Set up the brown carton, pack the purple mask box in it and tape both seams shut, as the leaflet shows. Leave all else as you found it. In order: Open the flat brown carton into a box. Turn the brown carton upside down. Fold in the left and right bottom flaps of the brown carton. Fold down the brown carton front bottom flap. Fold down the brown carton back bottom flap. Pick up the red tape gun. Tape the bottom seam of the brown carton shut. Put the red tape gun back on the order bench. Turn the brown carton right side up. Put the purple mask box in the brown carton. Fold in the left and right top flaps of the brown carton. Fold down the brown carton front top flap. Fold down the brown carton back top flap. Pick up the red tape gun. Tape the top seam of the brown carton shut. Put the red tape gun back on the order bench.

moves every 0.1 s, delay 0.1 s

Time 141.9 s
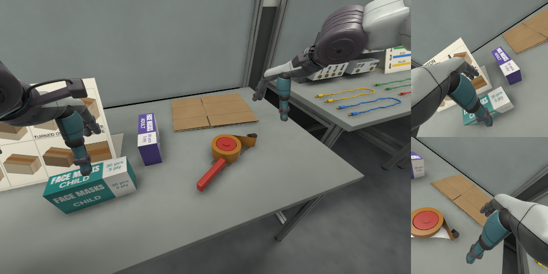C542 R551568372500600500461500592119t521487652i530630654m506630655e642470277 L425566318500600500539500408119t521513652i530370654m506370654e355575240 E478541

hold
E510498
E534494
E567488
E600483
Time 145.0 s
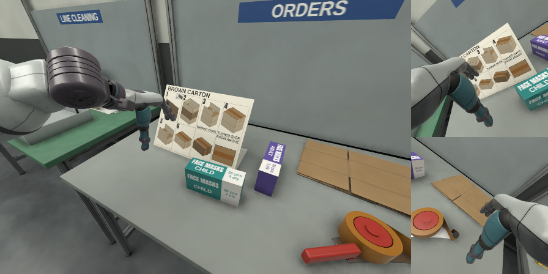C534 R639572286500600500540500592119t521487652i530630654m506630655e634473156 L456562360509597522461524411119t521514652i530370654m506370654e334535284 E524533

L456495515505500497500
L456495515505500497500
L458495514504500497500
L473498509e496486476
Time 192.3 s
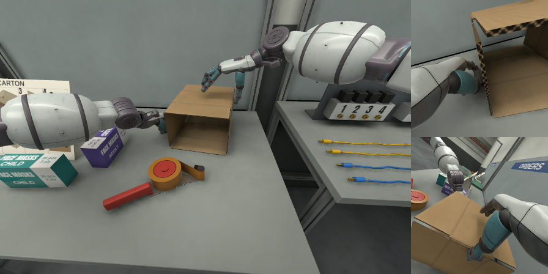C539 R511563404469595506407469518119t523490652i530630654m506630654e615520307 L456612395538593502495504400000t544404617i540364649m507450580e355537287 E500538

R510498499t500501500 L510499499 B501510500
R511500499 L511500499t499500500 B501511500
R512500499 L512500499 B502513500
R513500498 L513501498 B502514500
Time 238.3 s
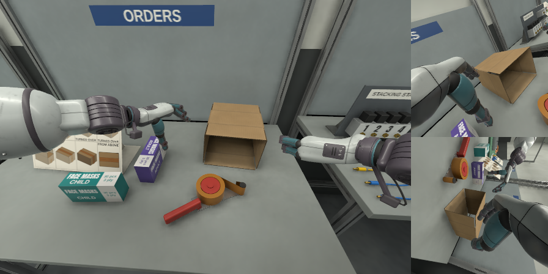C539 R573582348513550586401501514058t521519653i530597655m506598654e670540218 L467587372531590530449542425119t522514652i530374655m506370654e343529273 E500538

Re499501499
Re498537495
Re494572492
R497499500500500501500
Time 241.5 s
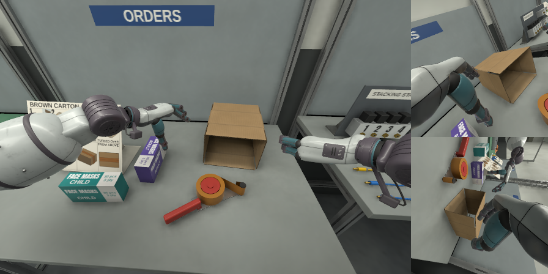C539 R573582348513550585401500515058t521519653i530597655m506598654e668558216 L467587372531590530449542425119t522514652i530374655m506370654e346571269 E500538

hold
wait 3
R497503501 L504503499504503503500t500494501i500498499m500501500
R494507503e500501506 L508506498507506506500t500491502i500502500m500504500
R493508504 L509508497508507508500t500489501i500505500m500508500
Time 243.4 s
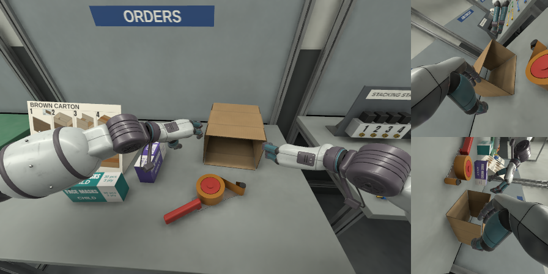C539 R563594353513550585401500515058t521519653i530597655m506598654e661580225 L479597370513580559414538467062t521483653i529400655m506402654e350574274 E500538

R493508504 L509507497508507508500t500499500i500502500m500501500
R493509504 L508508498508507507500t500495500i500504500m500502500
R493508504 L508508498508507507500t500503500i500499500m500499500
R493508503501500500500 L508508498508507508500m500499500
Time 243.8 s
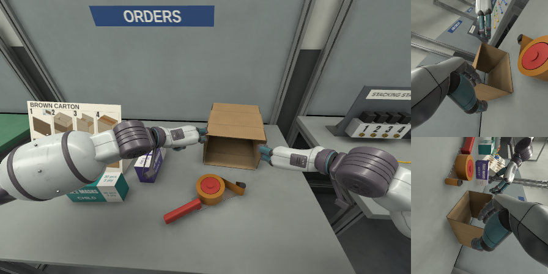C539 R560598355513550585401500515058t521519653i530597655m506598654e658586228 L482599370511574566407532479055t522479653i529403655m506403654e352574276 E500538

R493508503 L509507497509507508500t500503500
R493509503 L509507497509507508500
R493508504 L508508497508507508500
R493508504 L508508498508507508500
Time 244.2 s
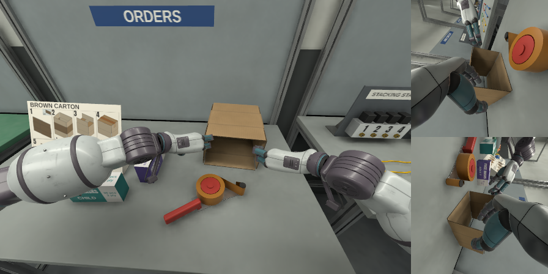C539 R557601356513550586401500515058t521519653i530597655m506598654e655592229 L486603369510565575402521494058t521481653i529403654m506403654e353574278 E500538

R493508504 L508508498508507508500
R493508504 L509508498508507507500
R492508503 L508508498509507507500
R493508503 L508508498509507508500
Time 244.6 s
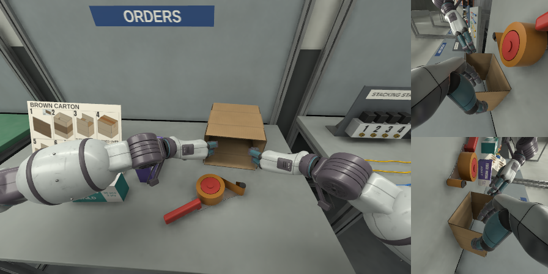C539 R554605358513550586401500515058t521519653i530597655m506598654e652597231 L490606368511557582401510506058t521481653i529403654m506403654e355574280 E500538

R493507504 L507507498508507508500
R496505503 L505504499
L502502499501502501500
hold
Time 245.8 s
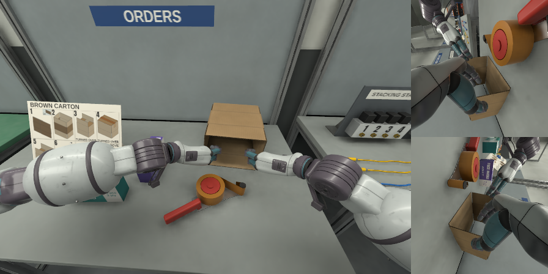C539 R552607359513550586401500515058t521519653i530597655m506598654e649601233 L492608368513550586401500515058t521481653i529403654m506403654e356573282 E500538

hold
hold
Re503494501
Re510482504
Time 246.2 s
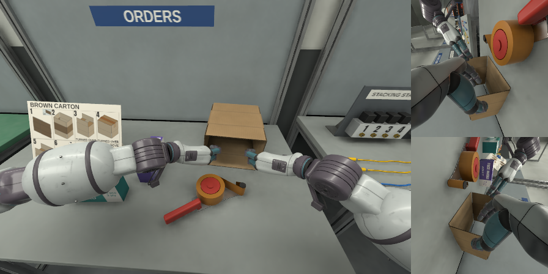C539 R552607359513550586401500515058t521519653i530597655m506598654e649601233 L492608368513550586401500515058t521481653i529403654m506403654e356573282 E500538

Re514473506
Re515471507
R500500500500500501500e513471507
Re512472507
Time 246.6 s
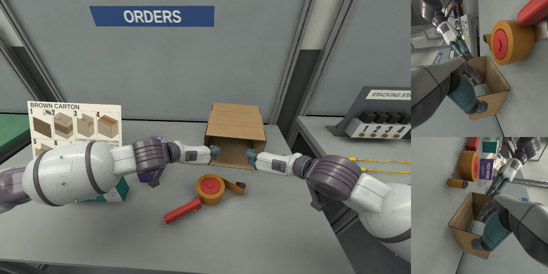C539 R552608359513550586401500515058t521519653i530597655m506598654e654592235 L492608368513550586401500515058t521481653i529403654m506403654e356573282 E500538

Re510473507
Re509475507
Re508476507
Re507478507
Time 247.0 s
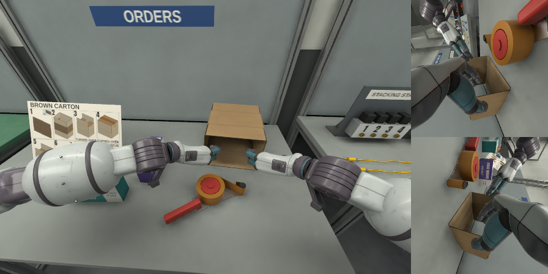C539 R552608359513550586401499515058t521519653i530597655m506598654e658581238 L492608368513550586401500515058t521481653i529403654m506403654e356573282 E500538

Re505479506
Re505480506
hold
hold
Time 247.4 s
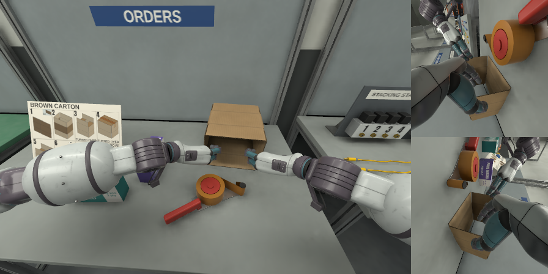C539 R552607359513550586401499515058t521519653i530597655m506598654e660572241 L492607368513550586401500515058t521481653i529403654m506403654e356573282 E500538

L500499500
hold
hold
R500500501 L500501501t500499500
R501504507t500504500i500496500m500496500 L501504507t500496500i500504500m500503500
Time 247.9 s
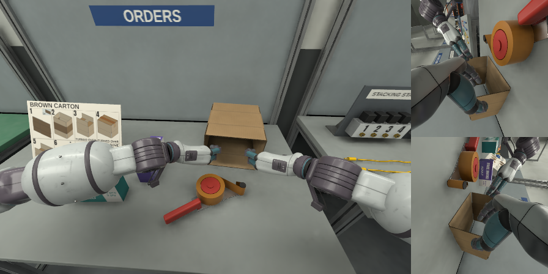C539 R552607359512550586401499515058t521519653i530597655m506598654e661571241 L492607368513550586401500515058t521481653i529403654m506403654e356573282 E500538

R502508513t500505500i500495500m500495500 L503508513t500495500i500505500m500505500
R503510517i500495500m500495500 L503510517t500495500
R503510518t500504500i500495500m500495500 L503510517t500496500i500505500m500504500
R502509517t500504500i500496500m500496500 L502509517t500496500m500504500
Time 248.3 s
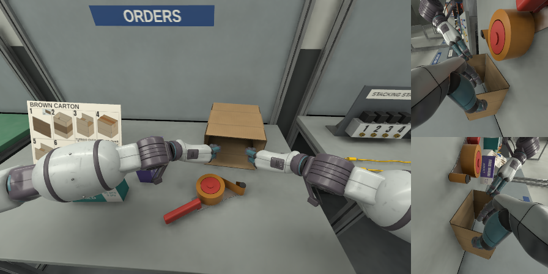C539 R553610364513550586401499515050t522523653i530593655m506593654e659573243 L493610372513550585401500515049t522477653i529407654m506407654e358574284 E500538

R502509516t500499500i501500500m499500500 L503508516t500498500i500502500m500501500
R502509516t500505499i500496499m500498499 L503508517t500490498i500506499m500503499
R502509516t500501500i500499500m500499500 L503509517t500499500i500501500m500501500
R503509516t500502500m500499500 L503509517t500496500i500503500m500502500
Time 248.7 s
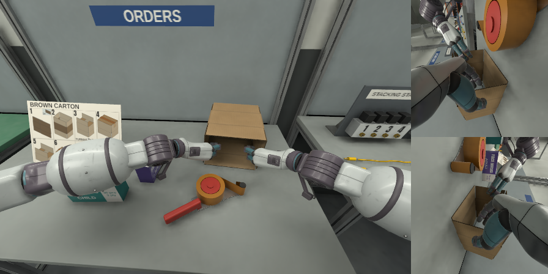C539 R553614372513550586401499515042t522526653i530589654m506590654e657576247 L494614380513550586401500515038t522470652i529413654m506410654e361575287 E500538

R503509515t500507499i500496500m500497500 L503509515t500504501i501498501m500500501
R502505510t500501500i500499500m500500501 L501506509
Rt500499500i500501500m500500501 L500502503i500498500
Rm500501500
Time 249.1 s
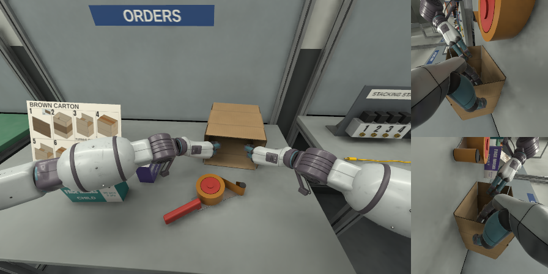C539 R554617377512550586401499515037t522530653i530586654m506588655e655578250 L495617385513550585401500515040t522472653i530412655m506411655e364575289 E500538

Rt500500501i500499500m500497499 Lt500498500i500503500m500502500
Rt500504500i500495500m500494499 Lt500495500i500505500m500505500
R500501500m500495500 Li500505500m500505500
Rt500505500i500496500m500496500 Lt500495500i500505500m500505500
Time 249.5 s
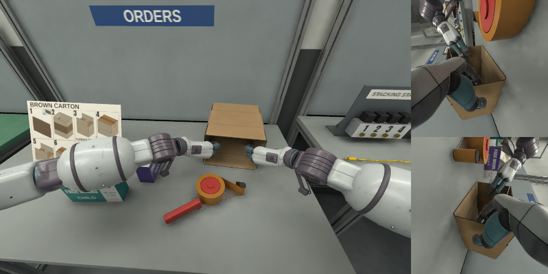C539 R554617377512550586401499515035t522530653i530585654m506585654e655578250 L495617385513550586401500515035t522470653i530415655m506414655e364575290 E500538

Ri500495500m500496500 Lt500496500i500505500m500505500
Rt500503500m500495500 Lt500496500i500505500m500505500
Rt500504500i500495500m500496500 Lt499496500i500505500m500505500
Rt499504500i500495500m500496500 Lt499496500i500505500m500505500
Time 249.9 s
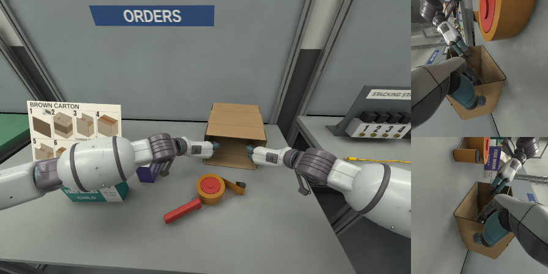C539 R554617377512550586401499515025t522534653i530580655m506579654e655578250 L495617385513550586401500515024t522465653i530421655m506420655e364575290 E500538

Rt499504500i500495500m500495500 Lt500496500i500505500m500505500
Rt500504500i500495500 Lt500496500i500506500m500505500
Rt500505500i500495500m500495500 Lt500496500i500506500m500505500
Rt500505500i500495500m500495500 Lt500496500i500506500m500505500
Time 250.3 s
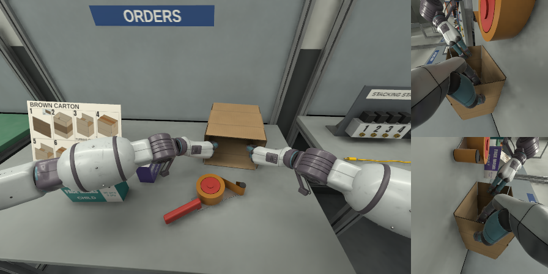C539 R554617377512550586401499515015t521539653i530574655m506574654e655578250 L495617385513550586401500515013t521460653i530427655m506426655e364575290 E500538

Rt500505500i500495500m500495500 Lt500495500i500506500m500505500
Rt500505500i500495500m500495500 Lt500495500i500506500m500505500
Rt500505500i500495500m500495500 Lt500495500m500506500
Rt500505500i500496500m500495500 Lt500498500i500502499
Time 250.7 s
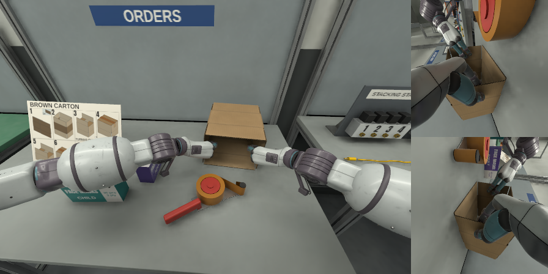C539 R554617377512550586401499515004t522544653i530568655m506569654e655578250 L495617385513550586401500515003t522455653i530433655m506431655e364575290 E500538

Rt500505498i500496498m500499499 Lt501490497i500508497m500503498
Rt501515494i499490495m500497497 Lt502479492i499515494m500505496
Rt503525489i499483492m501493495 Lt503471487i499520491m501508494
Rt503527489i499482492m501492496 Lt503472488
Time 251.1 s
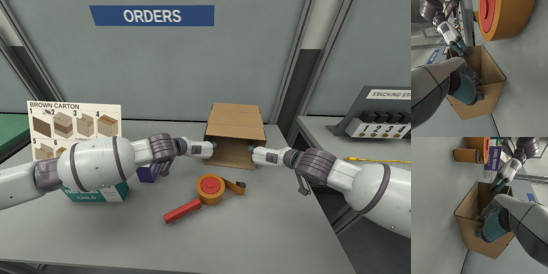C539 R554617377512550586401499515000t522547652i529566654m506566653e655578250 L495617385513550585401500515000t521453653i530436655m506434654e364575290 E500538

Lt504472488i499520491m501510495
Ri500482492 Lm500509496
hold
hold
hold
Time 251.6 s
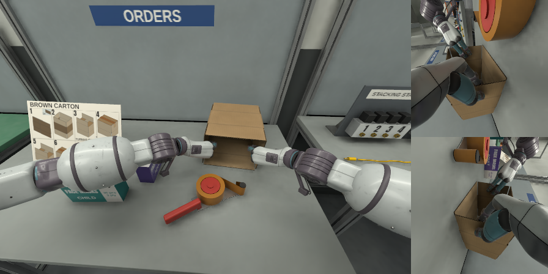C539 R554617377512550586401499515000t522548653i531566654m506566653e655578250 L495617385513550585401500515000t522453653i533436655m506434654e364575290 E500538

hold
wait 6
R500492498499500499500 L500492497499500501500
R499482496497500500500 L499482495497500501500
R499473495492500501500 L500473494493500501500e497464510
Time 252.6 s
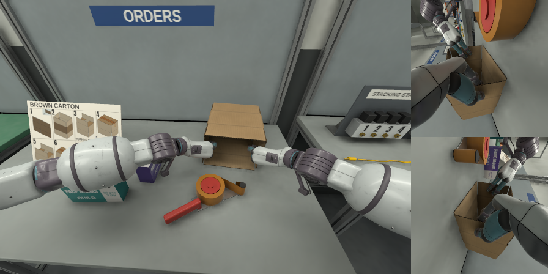C539 R554616376513550586401499515000t523548653i532566654m506566653e656577250 L495616385513551585401500515000t523453653i533436655m506434654e364574290 E500538

R500470495488500501500 L500469495489500502500
R500468496486500502500 L500467497486500502500
R500470497485500502500 L500470498485500503500
R501470499486500502500 L500470499485500503500
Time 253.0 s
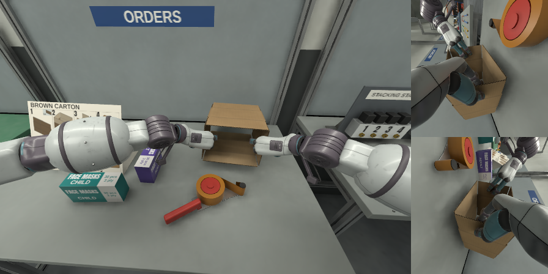C539 R554605374512562577401499515000t523548653i532566654m506566654e657568254 L495605383511562577401500514000t523453653i533436655m506434654e363558295 E500538

R501471499486500502500e498482515 L500471499486500502500
R500472499485500502500 L501472499486500502500
R500472499485500502500 L501473500486500503500
R500474501486500502500 L502474501485500503500t503471488i496520491
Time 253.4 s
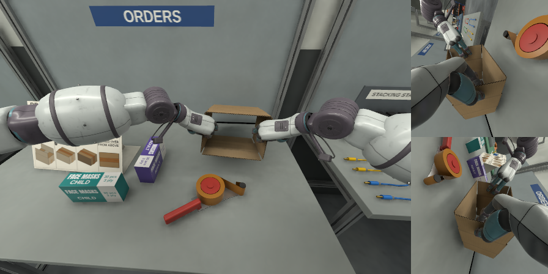C539 R554595373510575565401499515000t523548653i532566654m506566654e656561260 L495595381510575565401500514000t523453653i533436655m506434654e366544299 E500538

R500476503486500502500 L502476502485500502500e513482511
R501477503486500502500 L502477503486500502500
R501478503486500502500 L501478503486500502500
R501479504486500502500 L501479503486500502500i503519492
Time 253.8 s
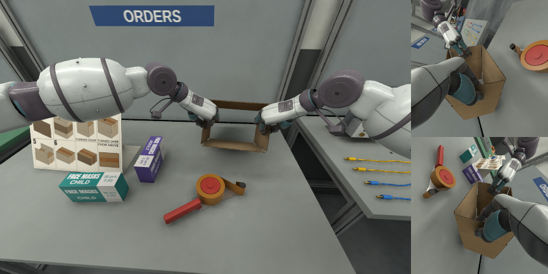C539 R554585372507587549401499515000t523548653i532566654m506566654e653557267 L495585381507588548401500514000t520453653i526436655m506434654e371537303 E500538

R501481505485500502500 L501481505486500503500
R501483505485500501500e487491522 L501483505486500503500e520488512
R501485505486500501500 L501485505487500502500
R501486505486500502500 L501485506487500502500
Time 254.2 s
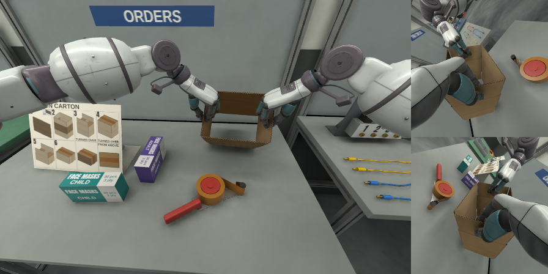C539 R555576373504596527401500515000t523548653i532566654m506566654e648555276 L495577381504596526401500515000t520453653i525436655m506434654e378533309 E500538

R501489505486500502500 L502488505486500503500
R501489506486500502500 L502489507486500503500
R501491506486500501500 L502492507487500503500
R501493507486500501500 L502494507487500502500e524494512
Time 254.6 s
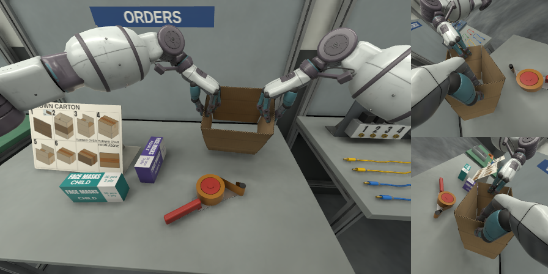C539 R555572374500600507401499515000t523548653i532566654m506566654e642553285 L496572383501600506401500515000t520453653i525436655m506434654e387531314 E500538

R501495507487500502500e485495519 L502494507487499502500
R501497508486500502500t503526489i497481491 L501496508486499503500
R502496509486500502500 L502497508486500503500
R502502508486500502500 L502501508487500503500
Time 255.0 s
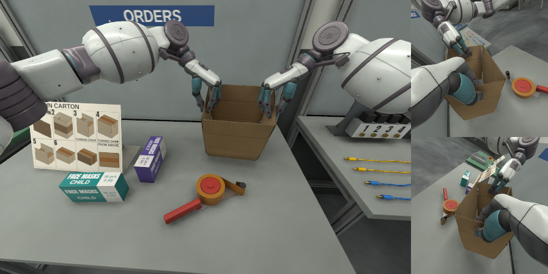C539 R555569376498599489401500515000t523548653i532566654m506566654e636551292 L496569385499599488401501514000t520453653i525436655m506434654e398529319 E500538

R502503509487500501500 L502503509487500503500
R502504509487500501500 L502504509487500503500
R501505509486500502500 L502506508486500503500
R502507509486500502500 L502508509486500503500t505471488i503520491
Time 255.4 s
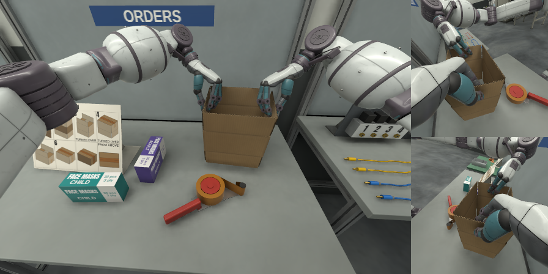C539 R556569379495595469401500515000t524547653i535565654m506566654e628551300 L497569387496595468401501514000t520453653i525436655m506435654e411531323 E500538

R502508508487499501500 L503509509488500502500
R501506505492499501500 L502506505493501502500
hold
Ri494481491 L500499498500500501500
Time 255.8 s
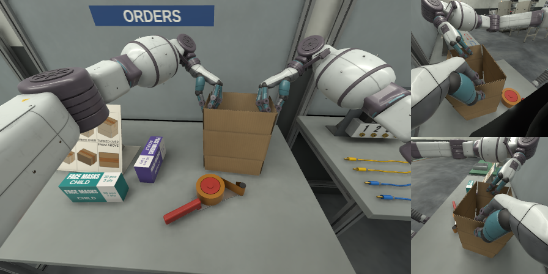C539 R557572382492587451401500515000t524547653i535565654m506566654e620552305 L498572390494587450401501514000t524454653i534437655m506435654e425534326 E500538

L500499498
Ri492480490
L500500501500501500500
hold
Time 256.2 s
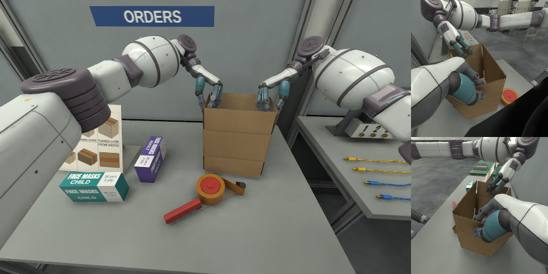C539 R557572382493587451401500515000t526546653i537564654m506565653e620552306 L497572390493586450401500514000t524454653i534437655m506435654e425534327 E500538

Rt502528488i495481491
hold
hold
L500500500
